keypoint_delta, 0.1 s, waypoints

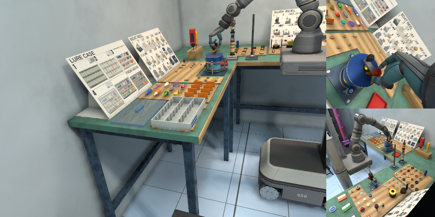R 281 272 1398, 2 100 1, -99 1 16, 14, tips 13 21 104, 13 58 106, 5 36 62. Base. Camera 1223, -5 42 91, 99 11 0

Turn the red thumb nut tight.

R500497501487500519505499477t499501500i500499500m500500500 B500500500
